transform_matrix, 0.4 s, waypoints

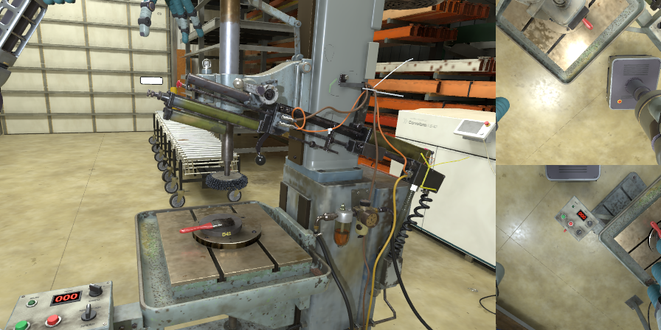R 551 55 832, 0 0 -100, 0 100 0, 202, tips 0 -119 232, 37 116 235, 0 116 235, -37 116 235. L 523 615 796, -1 1 -100, -2 -100 -1, 195, tips 0 113 232, 37 -164 206, 0 -110 235, -37 -164 206. Camera 1340 -416 648, -40 88 -26, 91 42 3
right matrix: -1.000 0.000 -0.003 0.551 0.000 1.000 -0.002 0.055 0.003 -0.002 -1.000 0.832; gripper: 0.202; thumb: 0.000 -0.119 0.232; index: 0.037 0.116 0.235; middle: 0.000 0.116 0.235; ring: -0.037 0.116 0.235
left matrix: 1.000 -0.025 -0.005 0.523 -0.025 -1.000 0.007 0.615 -0.005 -0.007 -1.000 0.796; gripper: 0.195; thumb: 0.000 0.113 0.232; index: 0.037 -0.164 0.206; middle: 0.000 -0.110 0.235; ring: -0.037 -0.164 0.206

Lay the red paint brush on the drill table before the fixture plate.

right matrix: -1.000 0.000 -0.001 0.550 0.000 1.000 -0.001 0.055 0.001 -0.001 -1.000 0.832
left matrix: 0.975 -0.221 -0.023 0.516 -0.219 -0.973 0.080 0.595 -0.040 -0.073 -0.997 0.771; gripper: 0.166; thumb: 0.000 0.101 0.232; middle: 0.000 -0.091 0.235
